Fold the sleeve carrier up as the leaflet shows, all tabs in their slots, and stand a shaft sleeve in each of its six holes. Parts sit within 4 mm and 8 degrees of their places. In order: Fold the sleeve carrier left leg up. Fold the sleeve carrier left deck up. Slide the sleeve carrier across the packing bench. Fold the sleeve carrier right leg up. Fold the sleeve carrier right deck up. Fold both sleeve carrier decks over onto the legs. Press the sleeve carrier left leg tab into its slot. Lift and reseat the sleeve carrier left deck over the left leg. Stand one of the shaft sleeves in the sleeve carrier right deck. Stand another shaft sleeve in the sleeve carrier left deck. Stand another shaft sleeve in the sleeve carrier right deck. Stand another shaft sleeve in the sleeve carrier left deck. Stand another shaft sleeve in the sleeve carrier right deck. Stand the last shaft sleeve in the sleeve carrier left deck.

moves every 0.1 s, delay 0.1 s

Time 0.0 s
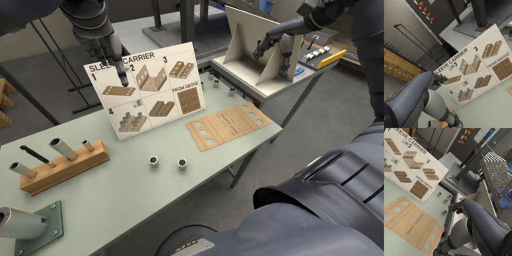C550 R559558368500600500451500587096t515488623i521606624m504606625r487607622l472604602e617563309 L453551345500600500549500413096t515512623i521394624m504394625r487393622l472396602e403521274

hold
B500500503
B500500509
B500500519
B500500529
R498500500 L498500499 B500500538
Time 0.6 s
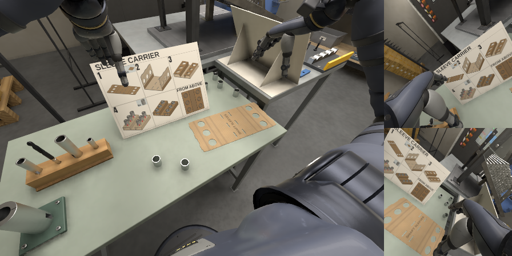C550 R559558368500600500451500587096t515488623i521606624m504606625r487607622l472604602e617563309 L453551345500600500549500413096t515512623i521394624m504394625r487393622l472396602e403521274

B500500545
R498499500 L498500499 B500500552
B500500559
B500500566
B500500571
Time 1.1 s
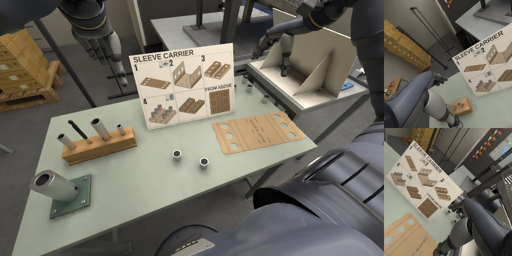C550 R558558368500600500451500587096t515488623i521606624m504606625r487607622l472604602e617562309 L452551344500600500549500413096t515512623i521394624m504394625r487393622l472396602e403521274

B500500574
B500500577
R499500499 B500500579
B500500580
B500500580
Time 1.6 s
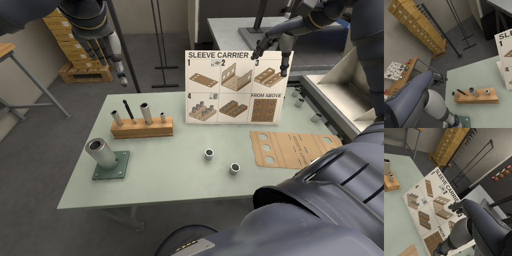C550 R558558368500600500451500587096t515488623i521606624m504606625r487607622l472604602e617562309 L452551345500600500549500413096t515512623i521394624m504394625r487393622l472396602e403522274

B500500578
B500500575
B500500571
B500500567
B500500561
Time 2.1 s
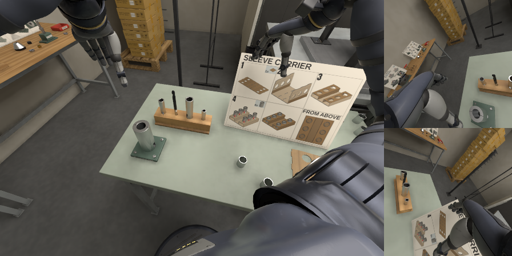C550 R558558368500600500451500587096t515488623i521606624m504606625r487607622l472604602e617562309 L452551345500600500549500413096t515512623i521394624m504394625r487393622l472396602e403522274

R501499500 B500500554
B500500547
B500500539
R501500499 B500500531
L501500500 B500500521
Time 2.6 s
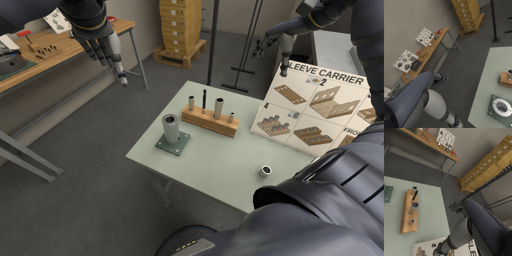C550 R558558368500600500451500587096t515488623i521606624m504606625r487607622l472604602e617562309 L453551345500600500549500413096t515512623i521394624m504394625r487393622l472396602e403522274

B500500512
R502500500 L502499501 B498500504
B491500498
B481500494
R502499496 B469500492
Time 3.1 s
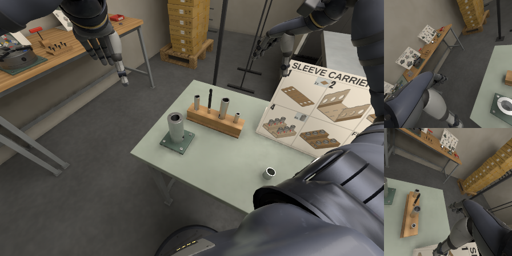C550 R559558368500600500451500587096t515488623i521606624m504606625r487607622l472604602e618562308 L453551345500600499549499413096t515512623i521394624m504394625r487393622l472396602e404521273

L502498495 B458500489
B450501487
B444501485
B438501486
B435501486
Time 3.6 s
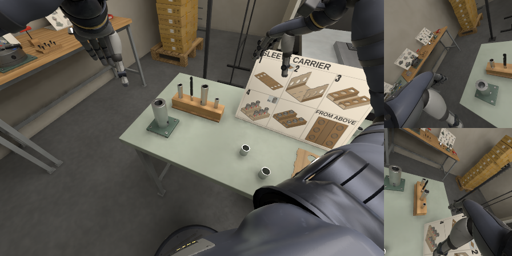C550 R559558368500600500451500587096t515488623i521606624m504606625r487607622l472604602e617563309 L453551345500600500549500413096t515512623i521394624m504394625r487393622l472396602e403521273

B436501485
B438501485
B441501486
B447501488
B455501490
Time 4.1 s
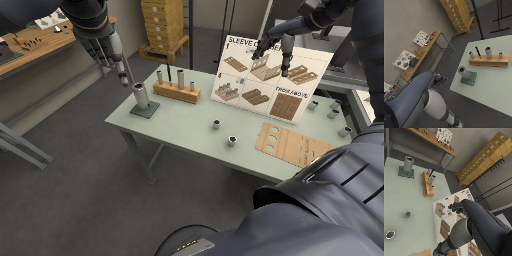C549 R559558368500600500451500587096t515488623i521606624m504606625r487607622l472604602e617563310 L453551345500600500549500413096t515512623i521394624m504394625r487393622l472396602e403522274

B465500493
B475500495
B487500497
B496500496
B501500490
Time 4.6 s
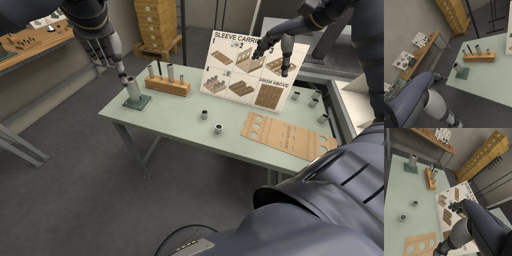C549 R559558368500600500451500587096t515488623i521606624m504606625r487607622l472604602e617563310 L453550345500600500549500413096t515512623i521394624m504394625r487393622l472396602e403522274

B501500479
B500500468
R503499498 L503498498 B500500459
B500500450
R501500500 L501500501 B500500443
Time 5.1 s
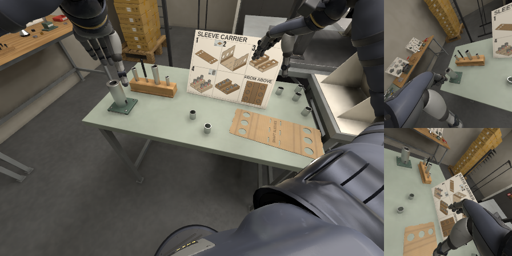C550 R559558368500600500451500587096t515488623i521606624m504606625r487607622l472604602e617563310 L453550345500600500549500413096t515512623i521394624m504394625r487393622l472396602e403521274

B500500436
B500500431
R501500499 B500500426
B500500423
L501500499 B500500422
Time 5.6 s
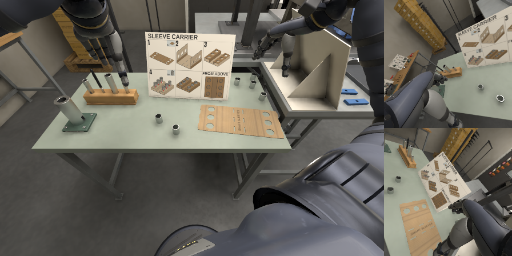C550 R559558368500600500451500587096t515488623i521606624m504606625r487607622l472604602e617563309 L453551345500600500549500413096t515512623i521394624m504394625r487393622l472396602e403521274

B500500423
B500500424
B500500426
B500500430
B500500436
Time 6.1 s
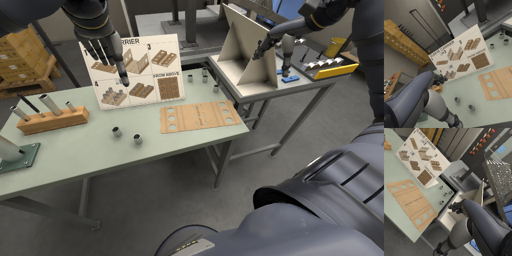C550 R559558368500600500451500587096t515488623i521606624m504606625r487607622l472604602e617563309 L453551345500600500549500413096t515512623i521394624m504394625r487393622l472396602e403521274

B500500444
B500500452
B500500460
L498500499 B500500470
R498500500 B500500480
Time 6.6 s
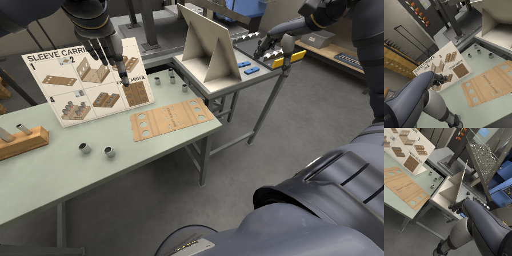C550 R559558368500600500451500587096t515488623i521606624m504606625r487607622l472604602e617563309 L453551345500600500549500413096t515512623i521394624m504394625r487393622l472396602e403521274

B500500491
R498499500 L498500500
hold
hold
hold
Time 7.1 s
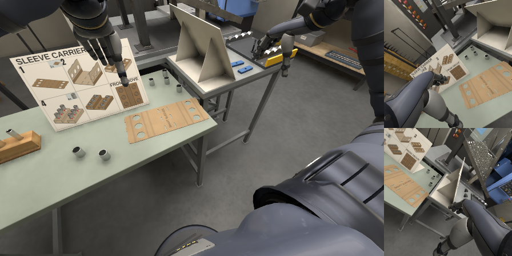C550 R559558368500600500451500587096t515488623i521606624m504606625r487607622l472604602e617563309 L453551345500600500549500413096t515512623i521394624m504394625r487393622l472396602e403522274

hold
Lt501500500i500499500
Lt524485503i501491496m500495499r500499500
Lt552455494i503480490m500483497r499490497l499497498
Lt558426475i505465476m500470490r497479491l496495496
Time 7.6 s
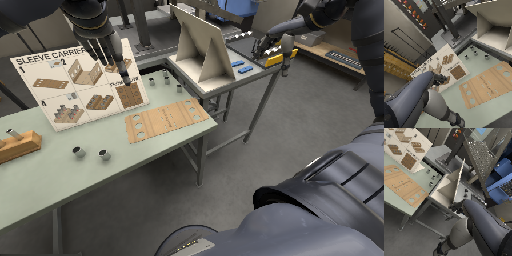C550 R559558368500600500451500587096t515488623i521606624m504606625r487607622l472604602e617563309 L453551345500600500549500413095t540498625i522387621m504387625r487390621l472395602e403522274

Lt530411456i505468475m500463481r496475486l491488490
Lt494426457i503482483m500476486r496474481l489482483
Lt480456473m500487490
Lm501493494r499495496l496495495
Lt492496500i501501501m500509507r500505505l499498498
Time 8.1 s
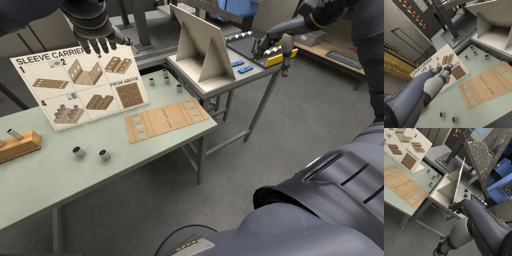C550 R559558368500600500451500587096t515488623i521606624m504606625r487607622l472604602e617563309 L453551345500600500549500413030t561400576i526360601m504350606r483358601l461379588e403522274

Lt493507510i502510510m501563521r502537520l501514511
Lt487515516i503519514m501604493r505586506l508554515
Lt478520515i502525516m501592450r507596462l516580487
Lt480516510i501517509m501548443r506563438l515566455
Lt486507502i500511505l511527450
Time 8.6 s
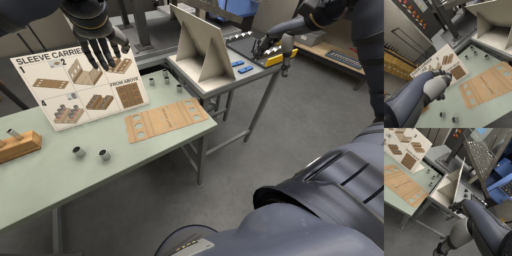C550 R559558368500600500451500587096t515488623i521606624m504606625r487607622l472604602e617563309 L453551345500600500549500413000t538418594i529385619m505460577r490463579l475461582e403522274

Lt495502500m500501492
Lt499502501m500499494r500499495
Rt502501500i500501500 Lt500502501
Rt524515503i501509496m500505499r500501500 Lt500502500m500499496
Rt552545494i502520490m500517497r499510496l499503498
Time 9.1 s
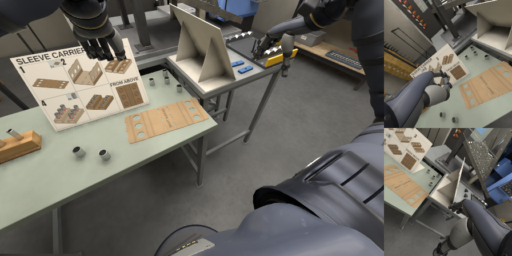C550 R559558368500600500451500587096t521491624i521607624m504607625r487607622l472604602e617563309 L453551345500600500549500413000t533422595i529390621m505460564r490462559l478463555e403522274

Rt558573475i505535476m500530490r498521491l496505496
Rt530589456i505532475m500537481r496525486l491512490
Rt494574457i503518483m501529481r496526482l489518483
Rm501515488
Rt484517490m500503497r499505496l496505495
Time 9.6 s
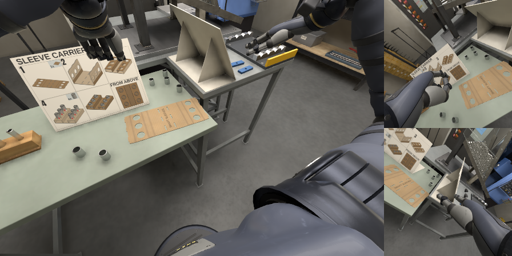C550 R559558368500600500451500587035t566596579i526641601m505651605r483641602l462619590e617563309 L453551345500600500549500413000t533422594i529390621m505460564r490462559l478463555e403522274

Rt492504500i502499502m500487510r500495504l499502498
Rt493493510i502490509m500439522r502460520l501486510
Rt486486516i503481515m501398493r505412503l508446514
Rt478480515i502478515m501408450r507405460l516420487
Rt479487509r506439442l515435457
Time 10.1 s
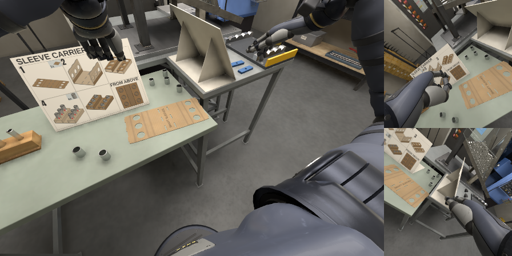C550 R559558368500600500451500587000t546587592i529623615m505550602r488554607l467565603e617563309 L453551345500600500549500413000t533422594i529390621m505460564r490462559l478463555e403522274

Rt486492503i500489506r502484453l512472453
Rt496497501i499492503r500500482
Rt499497500m500501494r500501493
Rr500500498l500501498
Rl500500498
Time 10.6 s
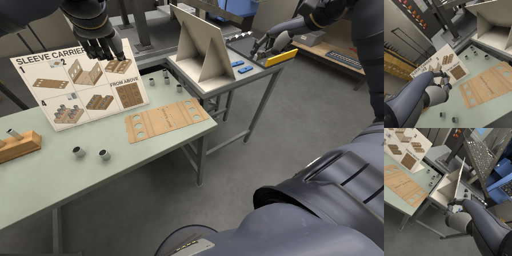C550 R559558368500600500451500587000t533579595i528609621m505541565r490537559l478537556e617563309 L453551345500600500549500413000t533422594i529390621m505460564r490462559l478463555e403522274

Rm500500499e496505505
hold
R494504500500499501500e496507504 L496506499500503500500
R484512498500497501500 L489518497500509500500
R473520497500495502500 L483529495499513500500
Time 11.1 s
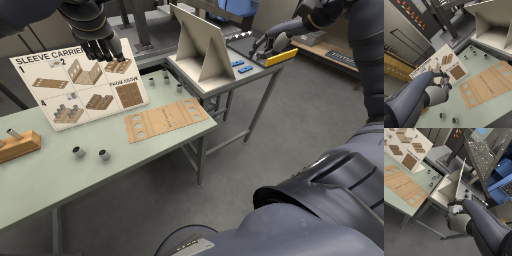C550 R555560367499600500449499586000t533578595i528609621m506541564r490537559l478537554e615566311 L451554344500600500543500410000t533422594i529390621m505460564r490462559l478463555e399524272

R466525496500494503500 L479534494499516500500
R463527496500493503500 L479535495499517501500
R463529496500493503500 L480535496499517501500e475523481
R463529496500493504500 L481535496499517500500
R463528496500493504500 L480535497499517500500
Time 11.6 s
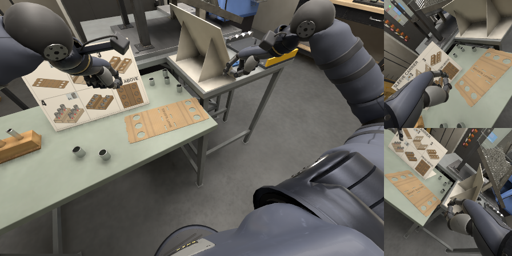C550 R536576365494600499439497579000t533578595i528609621m506541564r490537559l478537554e615566311 L440573342498600498513498401000t533422594i529390621m505460564r490462559l478463555e386538263

R463527497500493504500 L480533498500516500500
R467525497500494503500e497487508 L482530498500514500500
R470523498500495503500e487517514 L484528499499513500500
R467524499500494504500 L483530500499514500500
R464527498500493504500 L482533500499516500500
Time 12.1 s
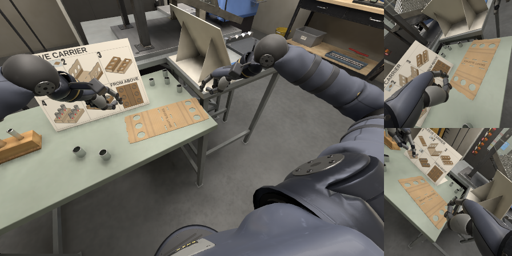C550 R517590363488599497430494571000t533578595i528609621m506541564r490537559l478537554e610569318 L430591341497600497484497401000t533422594i529390621m505460564r490462559l478463555e378550254

R462528497500493503500 L480535500499517501500
R461529496500493503500 L480535500500517501500
R461529496500493504500 L481535501500517500500
R462529497500493504500 L482534502499517500500
R462529498500493503500 L483534503499516501500e502514500
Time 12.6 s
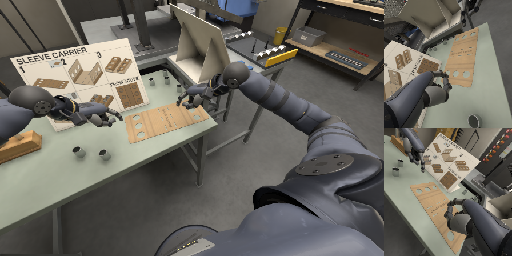C550 R498604361483598494422490562000t533578595i528609621m506541564r490537559l478537554e597585323 L420608341495600497457495410000t533422594i529390621m505460564r490462559l478463555e377559250

R462529498500493503500 L484533503500516501500e503512502
R462528497500493503500 L486529502500514500500e504514503
R462528496500493504500 L489524501499512500500
R465526497500494504500 L493514501500507501500
R469524498500495503500
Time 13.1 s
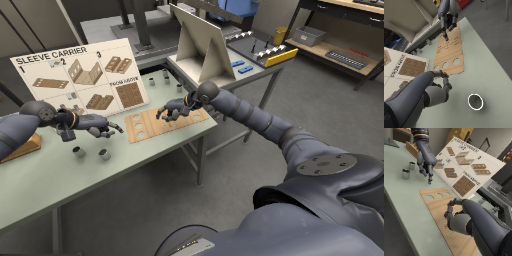C550 R474622359478597490414486550000t533578595i528609621m506541564r490537559l478537554e578601325 L413624342494600497435494425000t533422594i529390621m505460564r490462559l478463555e379567251

R474520498500496502500
R479515498500496502500 L500499500500500500500
R487509499 L500500500
hold
hold
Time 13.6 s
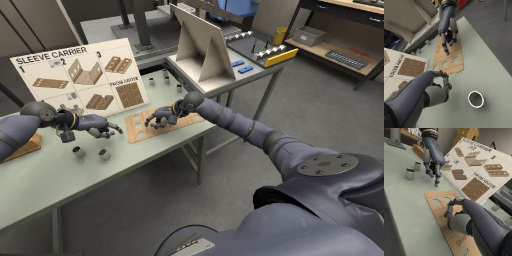C550 R465629358477597489412484545000t533578595i528609621m506541564r490537559l478537554e570605325 L412624342494600497435494425000t533422594i529390621m505460564r490462559l478463555e379567251

hold
hold
R501506500 L501503501
R502513500 L503507502
R502514500 L503508501
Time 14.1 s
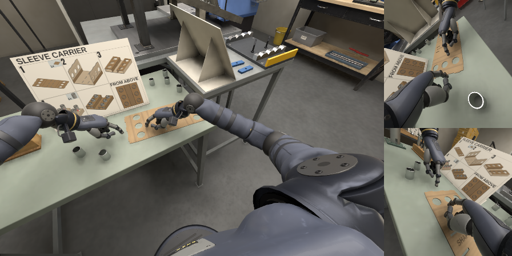C550 R465632358476597489412484545000t533578595i528609621m506541564r490537559l478537554e570606324 L413626343494600497434494425000t533422594i529390621m505460564r490462559l478463555e379568252

R501512501501500500500 L502505500
R500512500i500498501 L500503500
R500513499i499498501
R500512500i499498501
R499511500
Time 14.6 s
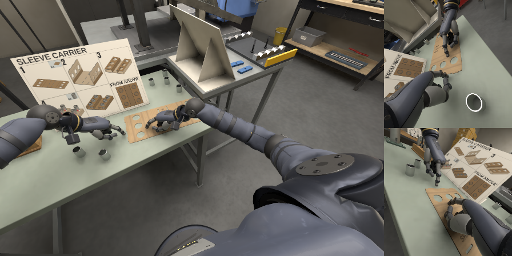C549 R465634359473596491413480545000t533578595i531615619m506541564r490537559l478537554e571607323 L413627343493600498434494425000t533422594i529390621m505460564r490462559l478463555e379569252

Ri498497502 L499501501
Ri497495503
Ri497494504
Ri496492504
Ri496491504 L499501502
Ri496487505
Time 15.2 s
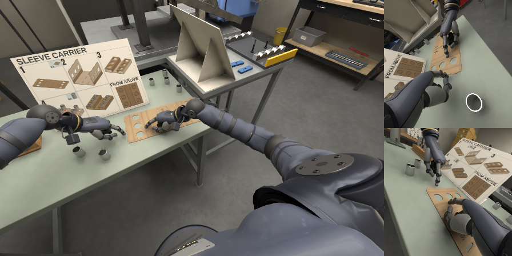C549 R465634359473596491413479545000t533578595i530616619m506541564r490537559l478537554e571607322 L413627343493600497435494425000t533422594i529390621m505460564r490462559l478463555e379569252

L499501502
Ri496488505
Ri496487505
Ri496486506 L499501501
Ri496485506 L498503502499501500500
R499509500498501496500i496484506 L497507503
R498509501i496483505 L500508504
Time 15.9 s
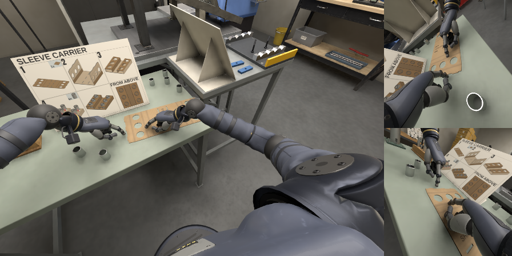C549 R465634359472596491413479545000t533578595i530614620m506541564r490537559l478537554e571607322 L413628344493600497434493425000t533422594i529390621m505460564r490462559l478463555e380570253

L504505504
Ri496485504 L506503504
L507503505
L506504504501501497500
L503505502503501491500i500498500
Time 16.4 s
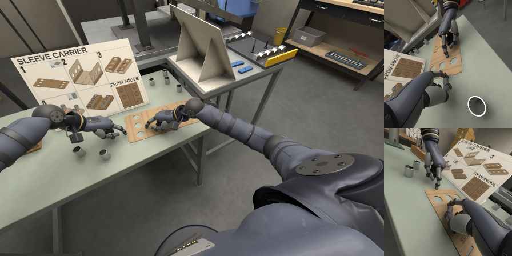C549 R464633360472596492414479546000t533578595i529610621m506541564r490537559l478537554e570607323 L415629346495600498434495425000t533422594i528394622m505460564r490462559l478463555e381571254

R502511500 L502505501505500486500
L502504502506500484500i502495498
L503502502507501483500i503495498
L504500503507501483500i503493498
L506498504506500484500i504490497
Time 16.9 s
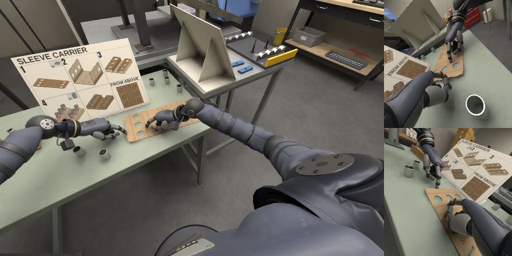C549 R464633360472596492414478546000t533578595i529610621m506541564r490537559l478537554e571607323 L417630346522597509436521426000t533422594i526398624m505460564r490462559l478463555e382582248

L509495504505500487500i504486495e504512496
L512492505504500491500i505484494e503506499
L515489507i505483494e502500503
L511492505500501500500i504484494e500496505
Ri500489504 L502502501498502502500i504483493
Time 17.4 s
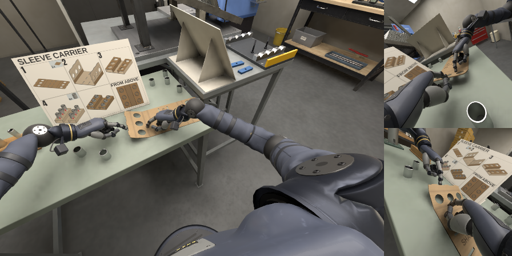C549 R464633360471596492414478546000t533578595i526608622m506541564r490537559l478537554e571607323 L420625348537591517441537428000t533422594i528396624m505460564r490462559l478463555e382584247

R500510498 L494512498497501504500i503487494
R500504498 L490516497497500505500i503490495
R499497498i501489503 L491516498497500505500i501493496
R499492498i501488503 L495514499498501505500i500494497
R496489497 L499511499498501505500i497505503
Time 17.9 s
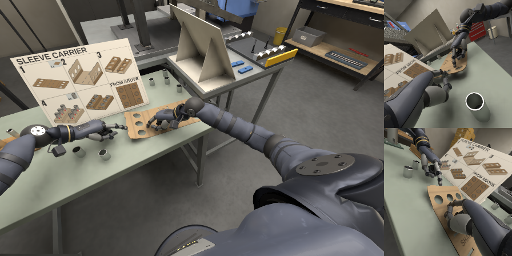C550 R464632359474596491413481546000t533578595i527603624m506541564r490537559l478537554e570606323 L416631345532594513439531427000t533422594i532381617m505460564r490462559l478463555e382584246

R490488495 L500508499i497508504
R486491494i501510497 L501504500
R486497494i501513496 Li499506503
R490500496 L500501500i499504502
Ri500505498 Li499504502
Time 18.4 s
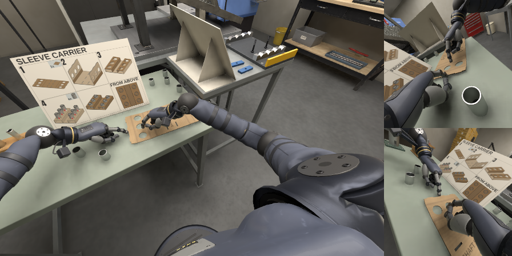C550 R459628356476597490413483546000t533578595i528607623m506541564r490537559l478537554e564606325 L416634345529595512437528427000t533422594i529388621m505460564r490462559l478463555e383585246

R499500500i500502499
Li500500499
Li500499499
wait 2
L501500499
hold
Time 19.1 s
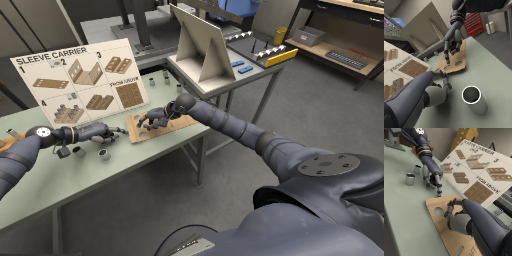C550 R458628356476597490413483546000t533578595i528610621m506541564r490537559l478537554e564607325 L416634345529595512437528427000t533422594i528390621m505460564r490462559l478463555e383585246

hold
hold
R512501500500498500500 L503499494500498501500
R522503502500497500500 L505498490500496502500
R522505504500498500500 L505498492
R517508505 L502499497499500502500
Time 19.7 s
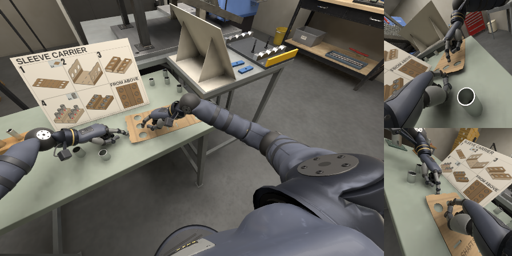C550 R464629357476597489412483544000t533578595i529610621m506541564r490537559l478537554e571605324 L417634343526596512439526425000t533422594i528390621m505460564r490462559l478463555e380584242

R509512504 L501501501
R503514502
R501514500 L501501500
R501513500 L502500500
R500513500 L502501501500500499500
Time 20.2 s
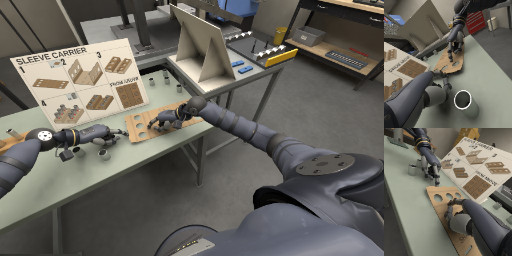C549 R467634359475596490412481543000t533578595i530613620m506541564r490537559l478537554e573606323 L418634343525596512439525425000t533422594i528390621m505460564r490462559l478463555e380584244

L502502503501500498500
Ri498497502 L503502503501500497500i501499500
L504500503
Ri497496502 L504498504501500497500
Ri497494503 L505496504502500496500i502495498e500500501
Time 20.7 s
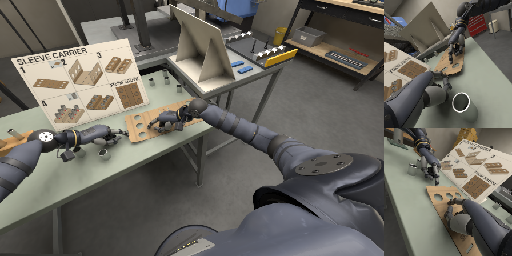C549 R467634359473596491412479543000t533578595i531614620m506541564r490537559l478537554e574606322 L419633343528595513440528425000t533422594i527395623m505460564r490462559l478463555e381585244

Ri497493503 L506495504502500496500i502494498
Ri497493503 L508493505501501496500i503493498
Ri497492503 L510492506501501496500
R500510500i497492503 L512491507501501496500i503493497
Ri496491503 L511488506i502494497
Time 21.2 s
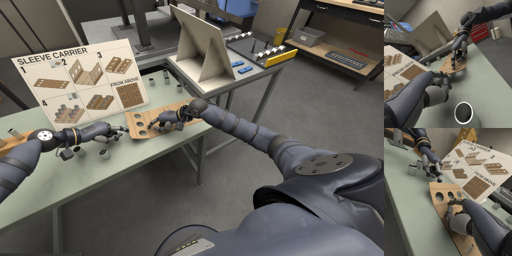C549 R467634359472596491412479543000t533578595i530613620m506541564r490537559l478537554e574606322 L423629345536592517442536426000t533422594i529392623m505460564r490462559l478463555e382586244

Ri496491504 L509488505500500500500i501494497
Ri496490504 L499496501499500502500i501494497
R500510499 L489504497499500503500
R499504499 L484510495499500504500
R499498499 L484513495498500504500
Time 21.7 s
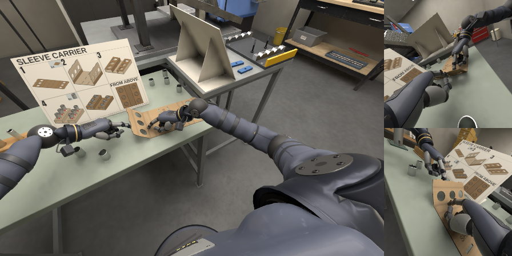C549 R467634359472596490412479543000t533578595i529612621m506541564r490537559l478537554e573606322 L423627345534593516442534426000t533422594i530387620m505460564r490462559l478463555e380584243

R500493500i497490503 L489513496498500504500
R499489499 L495512498498500504500
R494487497i499494502 L500509499i499503502
R487488494i501503499 L502506500i499505502
R485494493i503507498 L501504501
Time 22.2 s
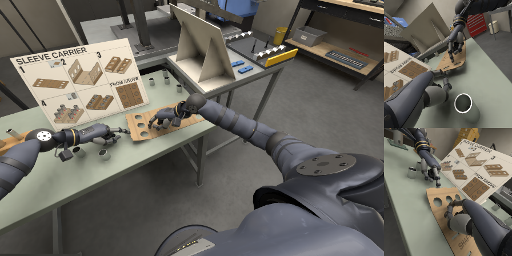C550 R465629357476596489412483543000t533578595i526602624m506541564r490537559l478537554e570605324 L419633343528595513440528425000t533422594i530386620m505460564r490462559l478463555e381585243

R487499494
R493502497i502505498 L500500500
hold
hold
hold
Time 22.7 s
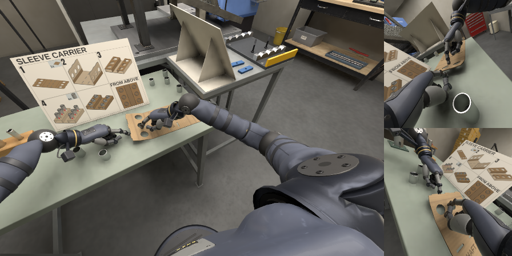C550 R461628355476597489411483543000t533578595i529610621m506541564r490537559l478537554e567606325 L419634343528595513440528425000t533422594i529390621m505460564r490462559l478463555e381585243

R503506501500499500500 L502501503502506501500
R505513502500498500500 L504501507504511502500
R504516502500498500500 L505501506503508502500
R501515500 L504500503501503501500
R500515499i499498501 L504499502i500498500
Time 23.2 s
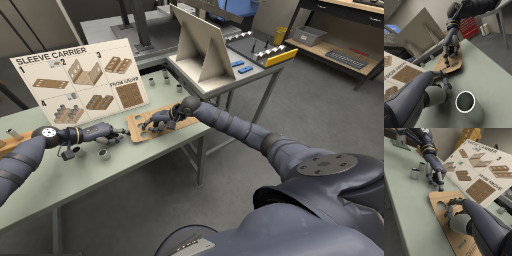C550 R462633356475596489411481541000t533578595i530613620m506541564r490537559l478537554e568607323 L420634345527595514431529433000t533422594i528394622m505460564r490462559l478463555e383586247

R500516499i498497502 L505499503i501496499e500497504
R500515499 L505500503
Ri497494502 L504500502
R499512500i497493503 L501499501i503493498
Ri497492503 L499497500
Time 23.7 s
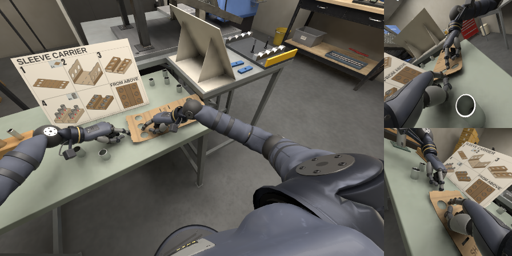C549 R462634357472596490411478541000t533578595i531615619m506541564r490537559l478537554e570608323 L421634346527595514432529433000t533422594i527396624m505460564r490462559l478463555e383585248

L500495501i504492497
Ri496492504 L503494502
Ri495489505 Li503490496
Ri495490504 Li504488496
Ri495489504 Li504487495
